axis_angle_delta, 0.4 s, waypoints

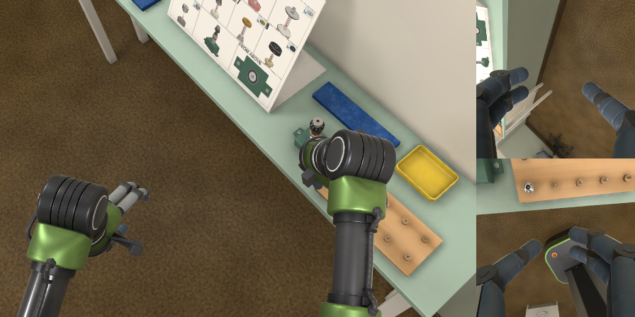R 597 -4 1041, 4 -14 -99, -35 -93 11, 30, tips 0 -24 145, 12 23 146, -12 23 146. L 394 299 1046, 57 7 -82, -82 10 -56, 60, tips 0 39 146, 12 -38 146, -12 -38 146. Base. Camera 246 -62 1867, 36 26 -89, 48 -88 -6

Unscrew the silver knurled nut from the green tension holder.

right position: -2.2 3.1 0.8; rotation: 0.62 0.13 -0.77 12.3; gripper: 3.0; thumb: 0.0 0.0 0.0; index: 0.0 0.0 0.0; middle: 0.0 0.0 0.0
left position: 0.0 0.0 0.0; gripper: 6.0; thumb: 0.0 0.1 0.0; index: 0.0 -0.1 0.0; middle: 0.0 -0.1 0.0
